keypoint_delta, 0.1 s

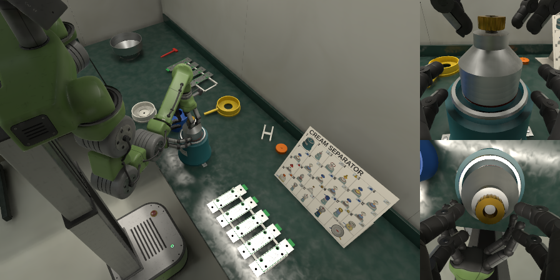R -120 881 850, 0 100 0, 67 0 -74, 57, tips 19 -37 147, 18 36 147, -18 36 147, -18 -36 146. L -146 952 842, 89 11 44, 44 0 -90, 110, tips 18 64 147, 18 -62 147, -18 -62 147, -18 61 146. Base. Camera 1919, -2 77 64, 100 2 0

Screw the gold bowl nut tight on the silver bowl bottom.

R500500500503500497497500504t500500500i500500500m500500500r500500500 L519501509498500503502501496t500498500i500501500m500500500r500501501 B500500500
